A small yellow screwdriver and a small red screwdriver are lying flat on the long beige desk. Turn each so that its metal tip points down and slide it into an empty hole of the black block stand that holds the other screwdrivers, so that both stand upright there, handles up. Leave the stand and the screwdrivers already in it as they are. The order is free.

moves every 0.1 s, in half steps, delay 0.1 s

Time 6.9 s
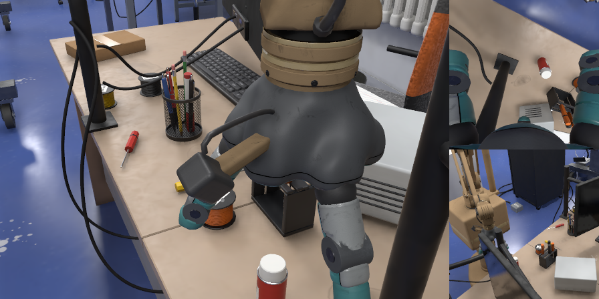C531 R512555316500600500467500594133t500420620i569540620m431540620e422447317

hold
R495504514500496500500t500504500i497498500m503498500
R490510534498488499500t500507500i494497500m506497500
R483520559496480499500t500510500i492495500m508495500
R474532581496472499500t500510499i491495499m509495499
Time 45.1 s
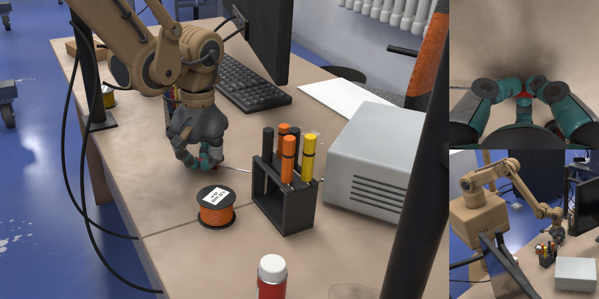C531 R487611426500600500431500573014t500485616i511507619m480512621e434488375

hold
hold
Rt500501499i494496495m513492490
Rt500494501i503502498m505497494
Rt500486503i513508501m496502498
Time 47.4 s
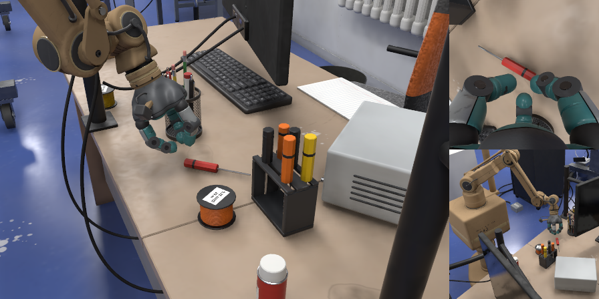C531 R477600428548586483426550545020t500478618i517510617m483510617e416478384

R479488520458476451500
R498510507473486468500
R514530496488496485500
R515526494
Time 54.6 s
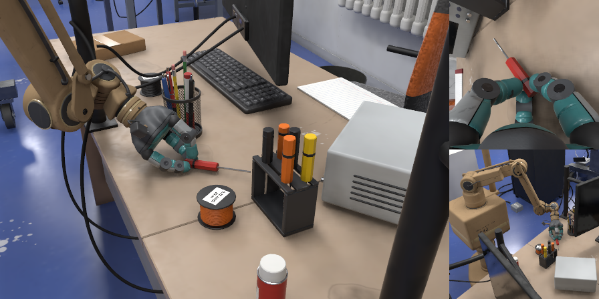C531 R481611429577557472446582520013t500486615i516509621m484509621e414501396

R499468498
R499458498
R500456500
R500462500
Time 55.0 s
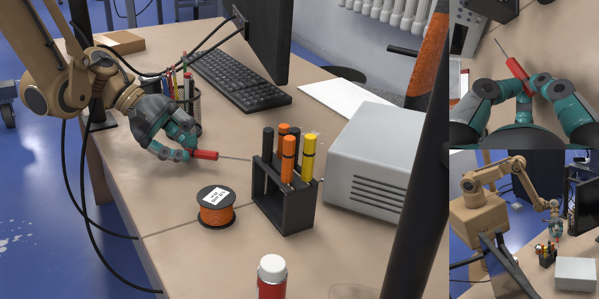C531 R481603429577558472446582520013t500486615i516509621m484509621e413495395

R500478500
hold
hold
hold
hold
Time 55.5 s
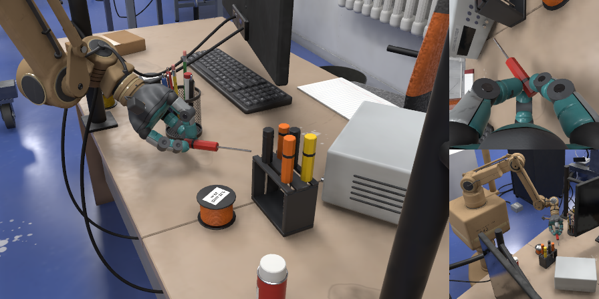C531 R481599429577557472446582520013t500486615i516509621m484509621e412491393

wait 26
R502474493510510497500
R508448483523522492500
R516436467545542484500
R524434452565560478500
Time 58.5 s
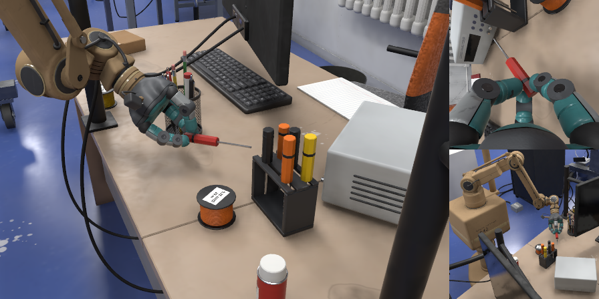C531 R482594428576558470450581531013t500486615i516509621m484509621e412486391

R531440444574570474500
R532446442577574469500
R534452441577576469500
R538454440575574471500
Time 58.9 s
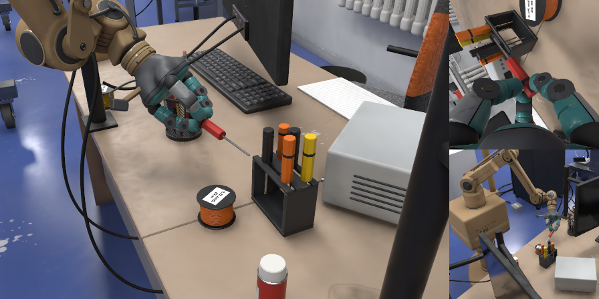C531 R488581416571562465494554584013t500486615i516509621m484509621e414473382

R543448443575572471500
R546436448575570471500
R546426456575568471500
R546420463573568472500
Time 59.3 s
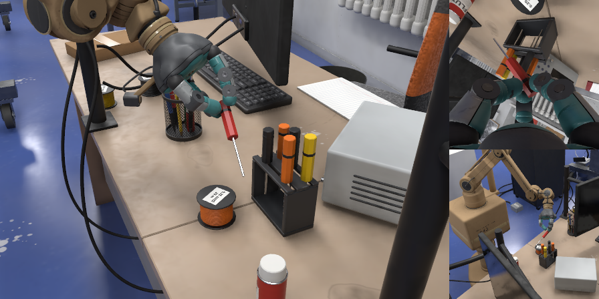C531 R497569404564568465549498587013t500486615i516509621m484509621e416462369

R547416467571570472500
R547416469572570474500
R547424469572572474500
R544442472570572475500
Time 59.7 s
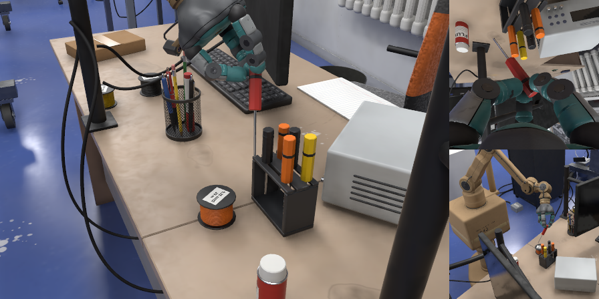C531 R508552397561574472578449535013t500486615i516509621m484509621e413451356

R534502480553554482500
R522560488532534489500
R511572495515516496500
R503556497506504498500
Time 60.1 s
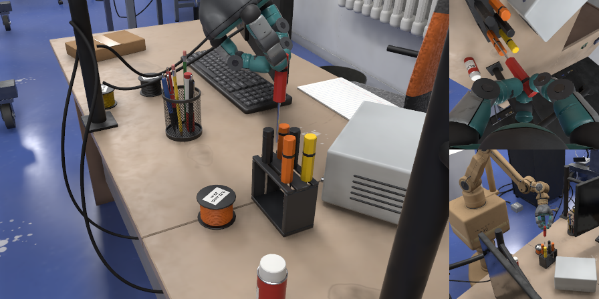C531 R515551392560577477574436479013t500487615i516509621m484509621e416450352

R498536499
R498522499
R500510500
hold
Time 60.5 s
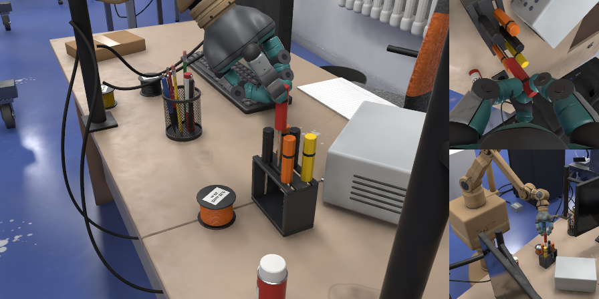C531 R516560392560577478573436476013t500487615i516509621m484509621e420455355

hold
hold
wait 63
R498500501501502502500
R498500501502504501500
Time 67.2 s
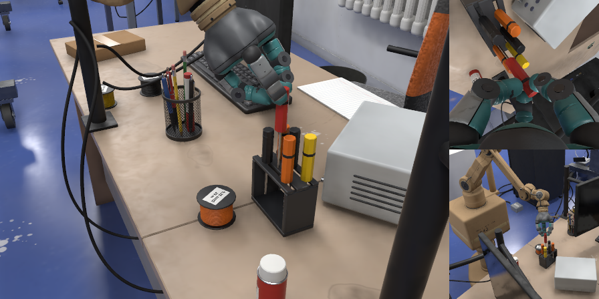C531 R516561392560577478573436476013t500487615i516509621m484509621e420455355

R498502501
R498506501
hold
R500500500
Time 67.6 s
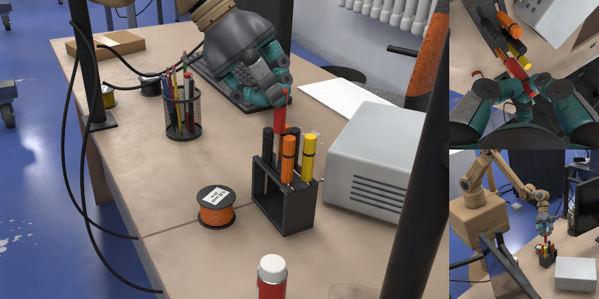C531 R515562392559578478573437474013t500487615i516509621m484509621e421455355

hold
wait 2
R502504499
R501508498501498502500
R501512498
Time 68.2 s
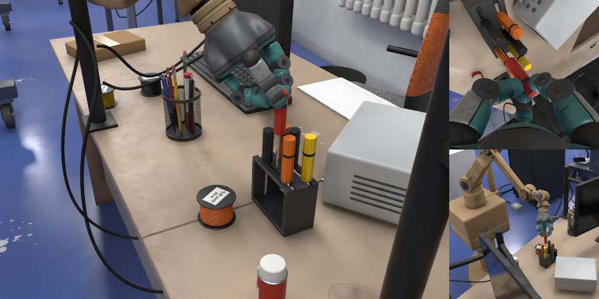C531 R516562392559578478573437474013t500487615i516509621m484509621e421456356

R500514500
R498522501
R498528501
R500534500
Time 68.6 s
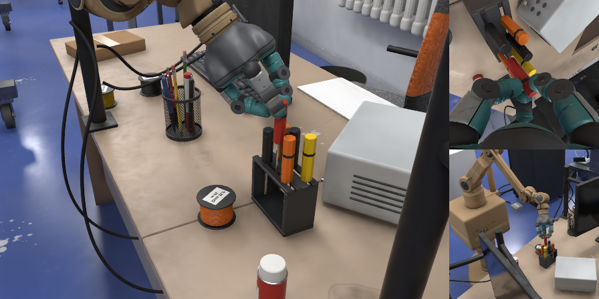C531 R516567392559578478574438474013t500487615i516509621m484509621e423457357

R500536500
R500536500
R500532500
R500524500
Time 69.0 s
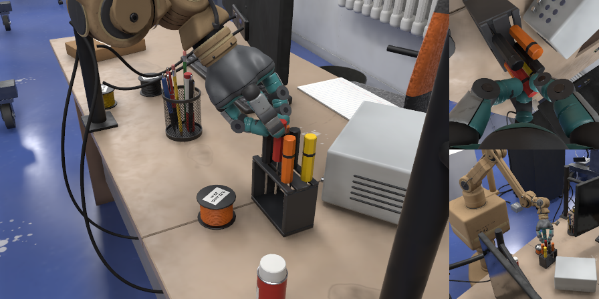C531 R516575392559578478574438474013t500487615i516509621m484509621e426462359

R498516499
R498510499
R500506500
hold
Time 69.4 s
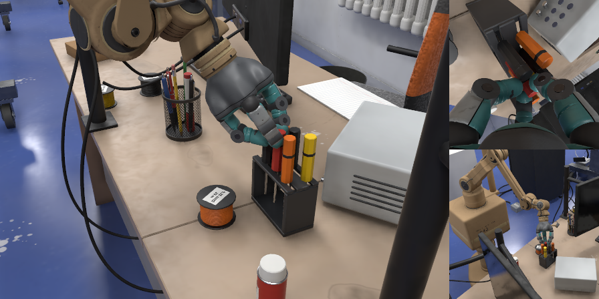C531 R516578392559578478574438474013t500487615i516509621m484509621e428465361

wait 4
Ri490494493m510494493
Rt500496502i494497495m506497495
Rt500492503i501500498m499501497
Rt500491504i504502499m496502498
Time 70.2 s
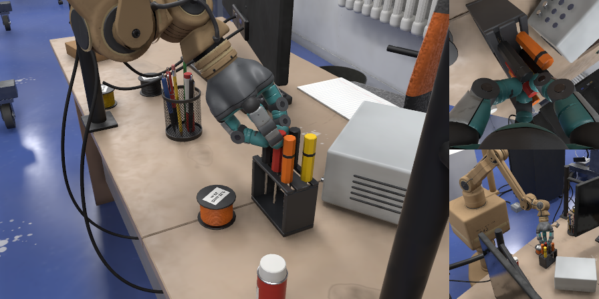C531 R516578392558578478574438474015t500485616i517510620m484509621e428465361

Rm496502499
Ri503502500m496502500
Rm498501500
Ri501500500
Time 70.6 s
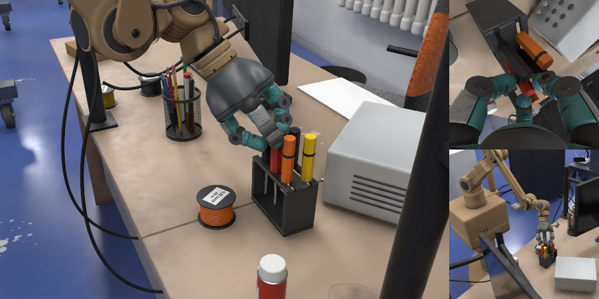C531 R516578392558578478574438474025t500477619i520512619m480511620e428465361

hold
hold
R498494501
R496486501
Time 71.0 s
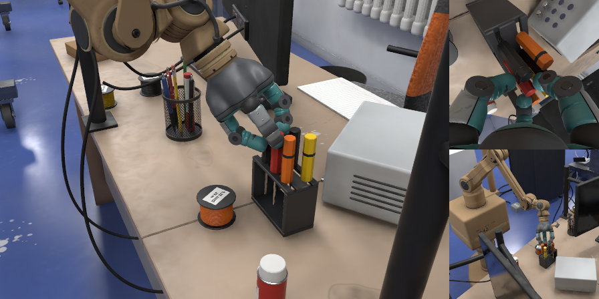C531 R516578392558578478574438474026t500477620i520512619m480512619e428465361

R494478502498500501500
R494472502
R490466503
R485456504498498501500
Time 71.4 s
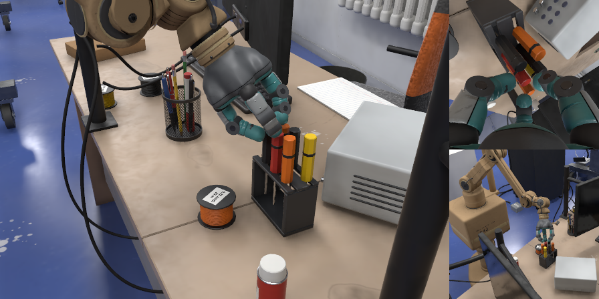C531 R515573393558578478574438475026t500477620i520512619m480512619e426462360

R470442510498496501500
R455432518496494501500
R438436523494492502500
R431452527492490502500
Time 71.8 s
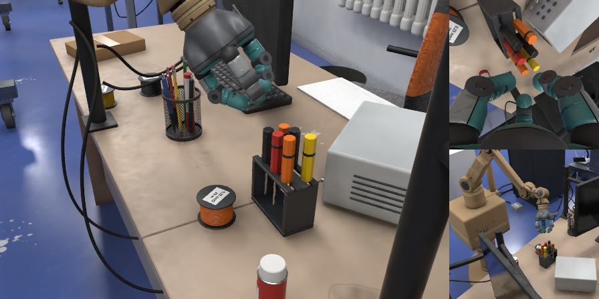C531 R507560396558578478576438479026t500477620i520512619m480512619e418454357

R440470522492490502500
R455484518494494502500
R478494510
hold
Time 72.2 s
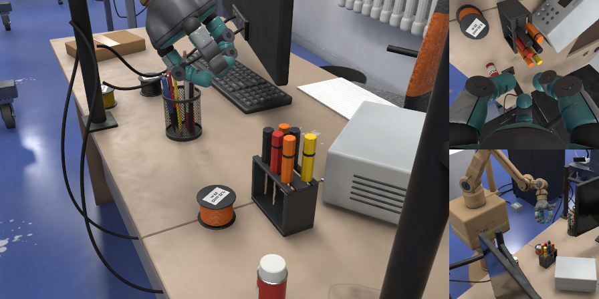C531 R495554400559578478577438486026t500477620i520512619m480512619e409448355

R500500500
hold
hold
hold
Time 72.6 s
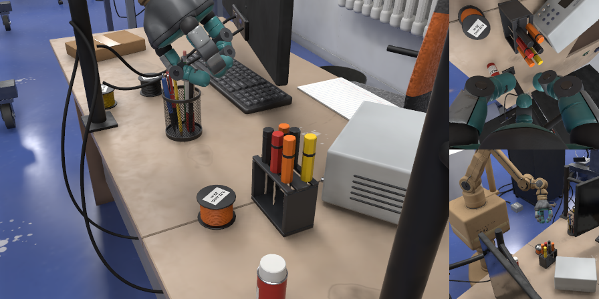C531 R495554400558578478577438486026t500477620i520512619m480512619e408448355

hold
hold
hold
hold
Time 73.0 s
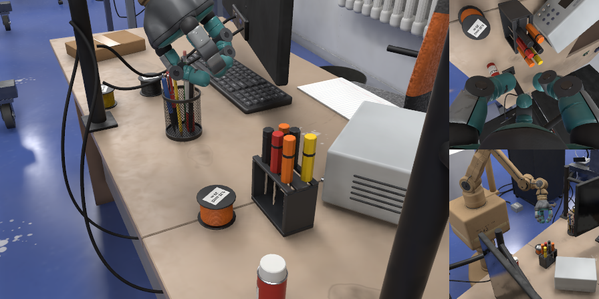C531 R495554400558578478577438486026t500477620i520512619m480512619e408448355

done
